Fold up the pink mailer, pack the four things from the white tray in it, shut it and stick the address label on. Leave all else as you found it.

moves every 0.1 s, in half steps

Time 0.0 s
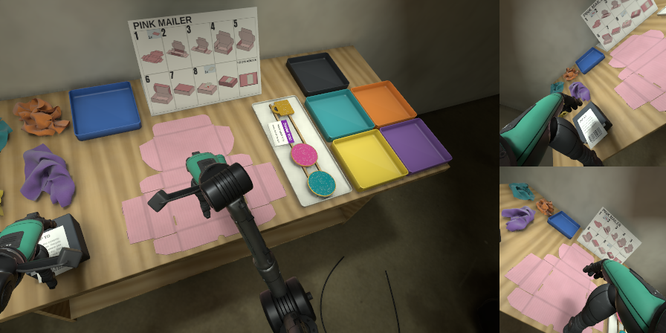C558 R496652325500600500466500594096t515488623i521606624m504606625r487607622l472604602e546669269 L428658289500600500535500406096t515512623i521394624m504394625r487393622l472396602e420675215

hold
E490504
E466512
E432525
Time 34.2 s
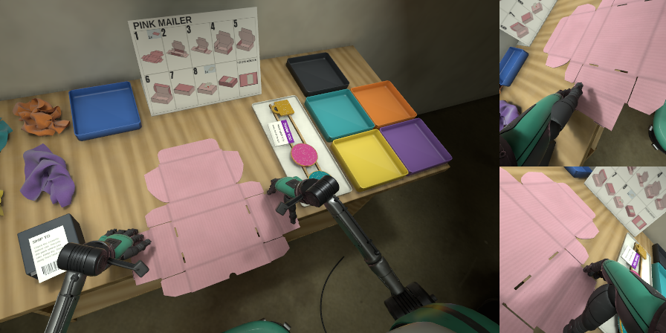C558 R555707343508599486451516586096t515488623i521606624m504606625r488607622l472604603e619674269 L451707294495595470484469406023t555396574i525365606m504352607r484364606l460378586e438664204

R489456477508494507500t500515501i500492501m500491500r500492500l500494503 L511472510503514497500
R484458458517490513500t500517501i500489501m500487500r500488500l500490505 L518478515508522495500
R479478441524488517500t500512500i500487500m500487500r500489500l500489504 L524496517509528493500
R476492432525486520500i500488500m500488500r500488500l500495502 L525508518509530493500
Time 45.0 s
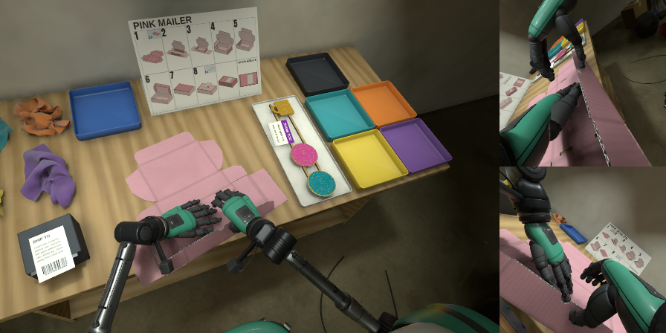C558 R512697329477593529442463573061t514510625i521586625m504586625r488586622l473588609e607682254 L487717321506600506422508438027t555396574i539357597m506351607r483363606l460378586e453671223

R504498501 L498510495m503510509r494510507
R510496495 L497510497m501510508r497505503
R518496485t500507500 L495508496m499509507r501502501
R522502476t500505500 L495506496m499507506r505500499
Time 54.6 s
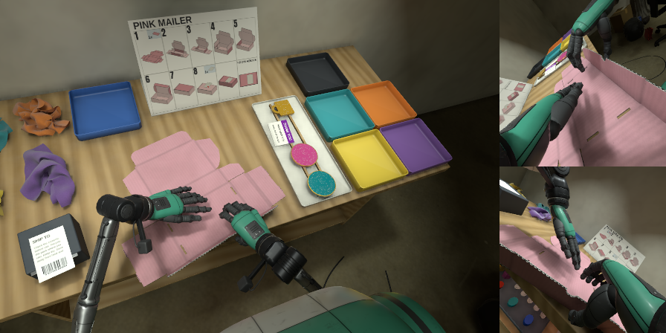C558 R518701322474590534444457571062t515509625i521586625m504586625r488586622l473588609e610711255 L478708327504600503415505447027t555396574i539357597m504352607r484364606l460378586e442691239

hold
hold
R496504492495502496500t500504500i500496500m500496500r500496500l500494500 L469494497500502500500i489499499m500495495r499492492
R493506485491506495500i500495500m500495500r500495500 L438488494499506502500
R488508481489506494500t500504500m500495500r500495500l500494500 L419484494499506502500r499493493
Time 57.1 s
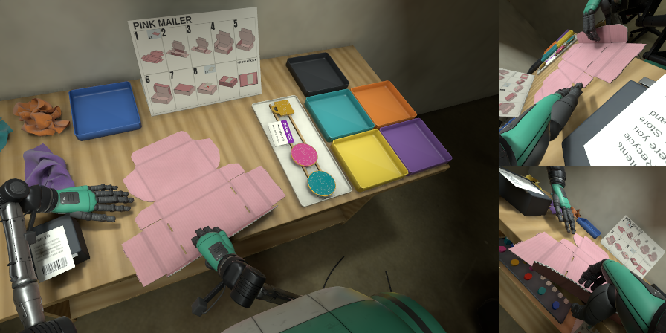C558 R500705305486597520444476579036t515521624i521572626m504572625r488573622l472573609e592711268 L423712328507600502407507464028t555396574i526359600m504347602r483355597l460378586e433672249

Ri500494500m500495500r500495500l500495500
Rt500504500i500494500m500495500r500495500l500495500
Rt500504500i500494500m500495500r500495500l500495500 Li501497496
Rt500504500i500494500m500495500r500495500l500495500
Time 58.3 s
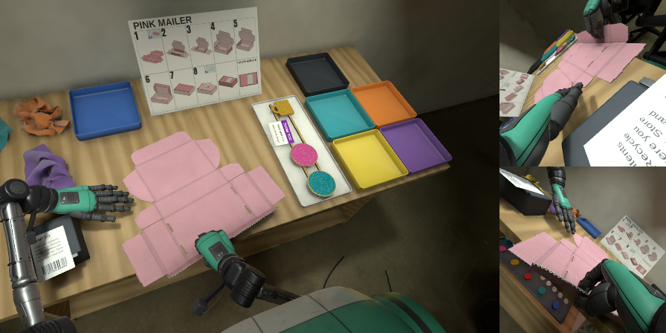C558 R500705305486597520444476579002t515536625i521552626m504553625r488552622l472554609e592711268 L423712328507600502407507464028t555396574i527359600m504347602r483355597l460378586e433672249

Rt501505498i500497499m500500499r500495499l500495500
Rt502514495i499491497m500498498r500497499l500496500
Rt503523490i499487494m500496496r500496498
Rt503525489i499486494m500495497r501495498
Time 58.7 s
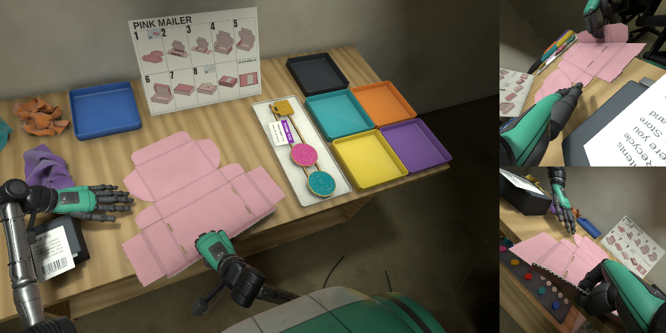C558 R500705305486597520444476579000t515538624i521550625m504552624r487551622l472549609e592711268 L423712328507600502407507464028t555396574i527359600m504347602r483355597l460378586e433672249

Rm501495498
hold
hold
R500500496498502499500m500496498e500498511
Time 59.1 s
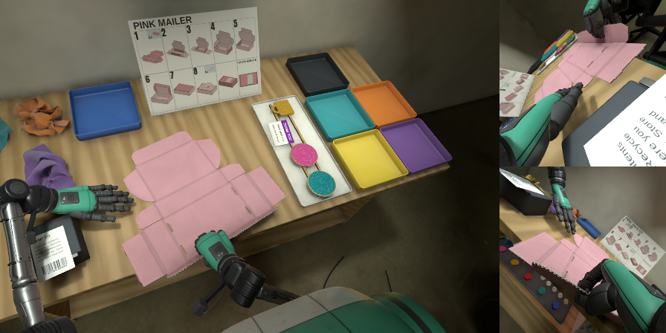C558 R500705305486597520444476579000t516538624i522550625m505551624r487550622l473549609e592711268 L423712328507600502407507464028t555396574i527359600m504347602r483355597l460378586e433672249

R500500494498504499500
R500500489496508499500e489498507
R497500484494512498500
R497500480495514496500
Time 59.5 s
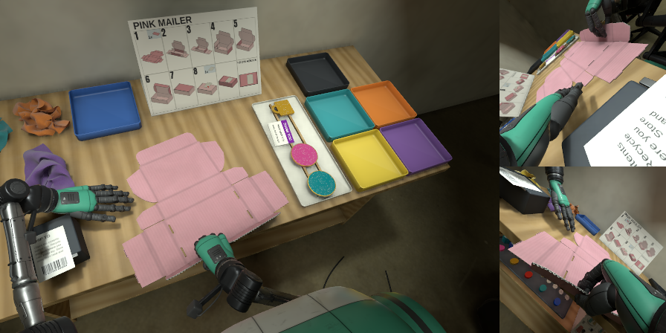C558 R500705303488598518449479583000t515538624i522550625m504551624r487551622l472549609e590710269 L423712328507600502407507464028t555396574i527359600m504347602r483355597l460378586e433672249

R496500475493516495500
R498500476492518497500
R498500478492518497500
R499500480494516498500t502524490r501494497
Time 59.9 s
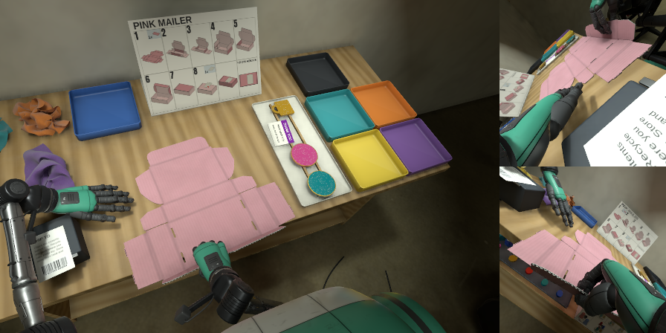C558 R500705298493599515458483589000t515538624i522550625m504551624r487550622l472549609e584711266 L423712328507600502407507464028t555396574i527359600m504347602r483355597l460378586e433672249

R500500483494514498500
R500500487496510499500
R499500491496506499500
R500500496499504497500
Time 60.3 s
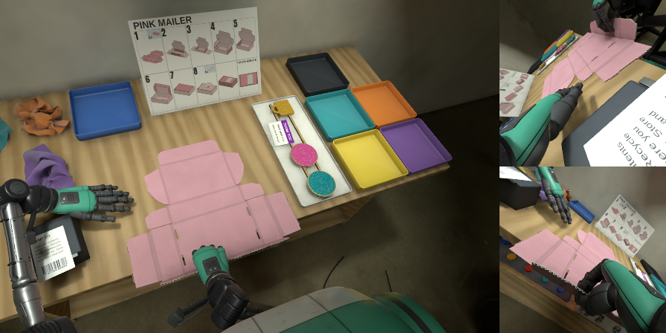C558 R500705296495599513464486592000t515538624i522550625m504551624r487550622l473549609e581711264 L423712328507600502407507464028t555396574i527359600m504347602r483355597l460378586e433672249

hold
hold
R501504498503500503500
R502508494507500505500
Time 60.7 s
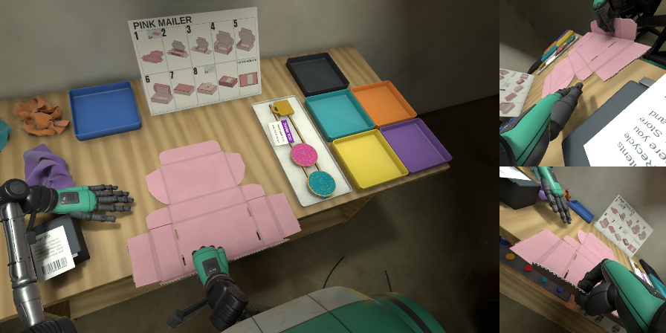C558 R500706295494599515464484592000t515538624i522550625m504551624r487550622l473549609e581711264 L423712328507600502407507464028t555396574i527359600m504347602r483355597l460378586e433672249

R503512492509500503500
R503514492511500504500
R503516492513500505500 L500500500
R505518493513500505500
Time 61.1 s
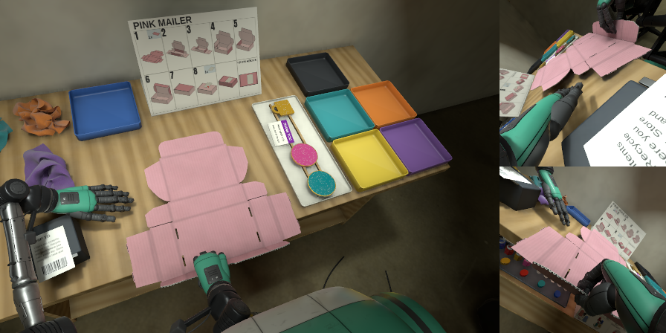C558 R500708294491597523465475590000t515538624i522550625m504551624r487550622l473549609e586712263 L423712328507600502407507464028t555396574i527359600m504347602r483355597l460378586e433672249

R505516493511500504500
R502512494509500503500
R501508498
hold
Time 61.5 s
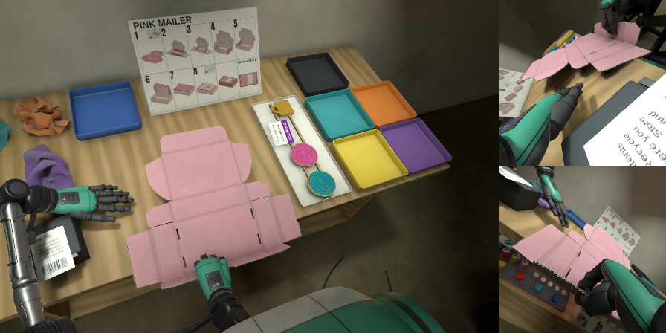C558 R500710294489595529465469589000t515538624i522550625m504551624r488549622l473549609e590712263 L423712328507600502407507464028t555396574i527359600m504347602r483355597l460378586e433672249

Ri497485493m500497499
hold
R500502500500500500500
hold
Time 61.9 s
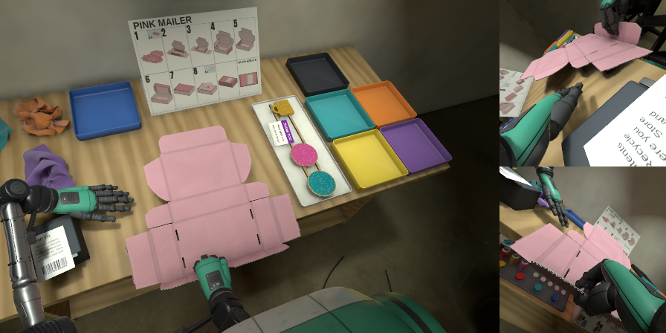C558 R500710294489595529466469589000t518536625i527549625m504550624r488548621l473549609e590712263 L423712328507600502407507464028t555396574i527359600m504347602r483355597l460378586e433672249

Rt499526489i492485493m500499500r501497499 L507504505
L525516520501502496500
L543526533502502494500
L553526535503502492500
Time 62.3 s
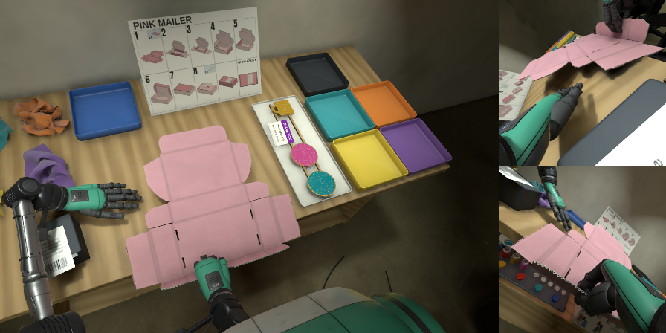C558 R500710293489595529465469589000t516537624i522550625m504551624r488549622l473549609e590712263 L429716333509600503407510465028t555396574i527359600m504347602r483355597l460378586e435673252

Ri497485493m500497498r500496498 L558522532505500493500
R502500501 L562516527505500491500
L563512525503500491500
L563508525
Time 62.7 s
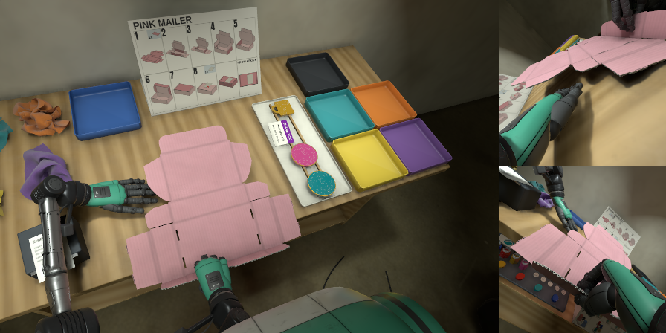C558 R500710294489595529465469589000t516537624i524550625m504550624r487549622l473549609e590712263 L442719338515599505408516465028t555396574i527359600m504347602r483355597l460378586e440676254

L567504527501500496500
L567502527
L567500527
Ri496484492r501495498 L567500527
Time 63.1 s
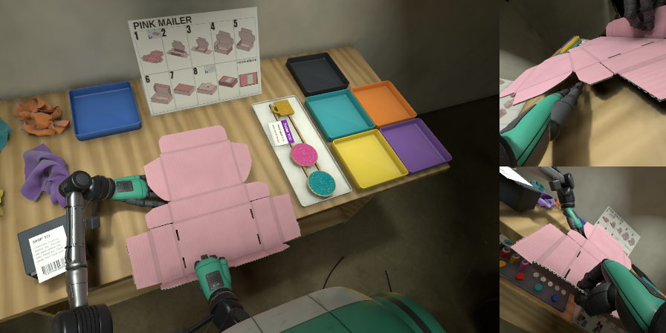C558 R500710294489595529465469589000t516537624i523550625m504550624r487549621l473549609e590712263 L456720344516599505408517465028t555396574i527359600m504347602r483355597l460378586e445679257

L556500521
L532500512
Ri499486494m500498499 L511498504
hold
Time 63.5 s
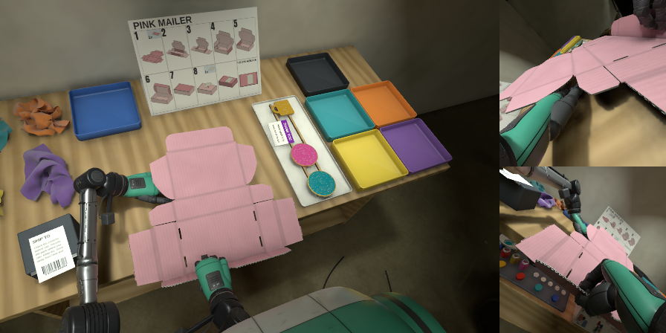C558 R500710294489595529465469589000t514537624i519550625m504550624r487548621l473549609e590712263 L462720346516599506408517465028t555396574i527359600m504347602r483355597l460378586e448680258

hold
Rt501500500i500505501m500505500r500506501l499504500 Li500500499
Ri499505501l498506501
Ri499508502m500507502r500511504l497509502
Ri499511502m500510504r500511504l498509502 Li500499499
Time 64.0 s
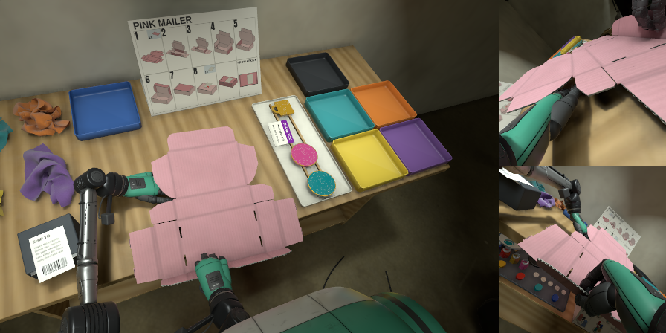C558 R500710294489595529465469589004t515537624i517556627m504556624r487555623l471556610e590712263 L462720346516599506408517465027t555396574i526361602m504347602r483355597l460378586e448680258

Rt499500500i499511502m500511504r499511503l498509502 Li500496495
Ri500511502m500511504r499511502l498510501
Ri502511501m500511503r500511502l499510501
Ri502508501m500511503r500511502l499510500
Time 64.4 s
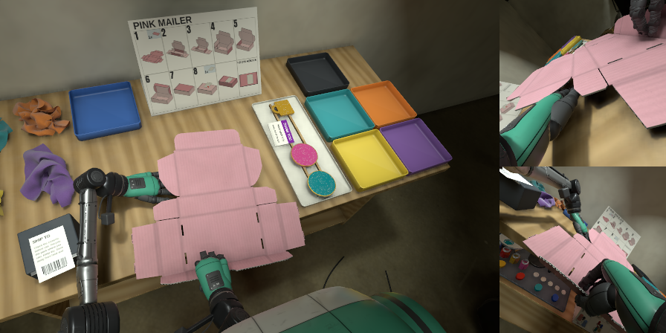C558 R500710294489595528465469589018t514537624i517569629m504570630r487570627l468568612e590712263 L462720346516599506408517465028t555396574i526360601m504347602r483355597l460378586e448680258

Rm500511502r500512501l500510499
Ri501506500m500512501r500512500l500510499
Ri501507500m501512501r500512500l501510498
Ri502508500m501512500r500512499l501510498
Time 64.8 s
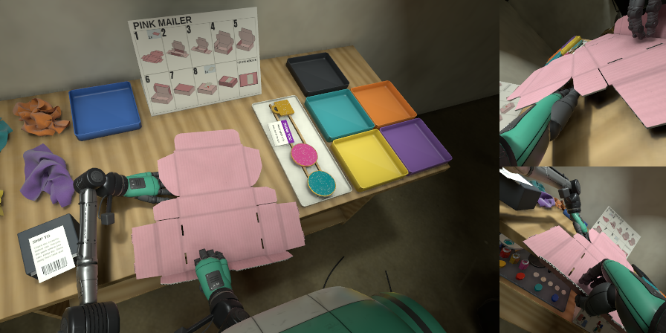C558 R500710294489595528465469589029t514537624i519578629m504585632r487585628l468581611e590712263 L462720346516599506408517465028t555396574i526360601m504347602r483355597l460378586e448680258

Ri501505500m500505498r501505498l503507498
Ri501509499m500505498r502505498l502510497
Ri501505499m500512499r500511498l502510496
Ri501505499m500512499r499511498
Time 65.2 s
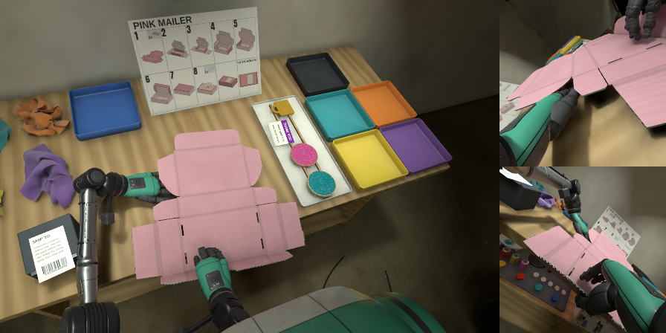C558 R500710294489595528465469589038t514537624i521586629m504595630r488595626l471593608e590712263 L462720346516599506408517465028t555396574i526360601m504347602r483355597l460378586e448680258

Ri501505499m500512498r499511497l499507497
Ri500505500m500512498r499511497l498508496
Rm500512497r499511496l498507496
Ri500505499m500512497r499511496l499506497
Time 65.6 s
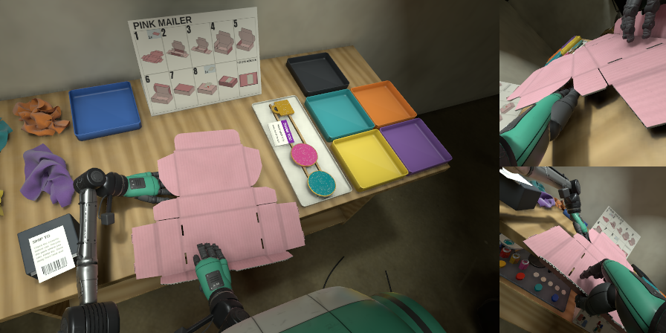C558 R500710294489595528465469589048t514537624i521588629m504612628r486610622l470603603e590712263 L462720346516599506408517465028t555396574i526360601m504347602r483355597l460378586e448680258

Ri501507499m500511496r499509496l498507496 Li501497496
Ri501509498m500511495r499509496l498507496
Ri501507498m500511495r499507496l499503497
Ri500505499m500511495r500506496l499503498 Li500497496
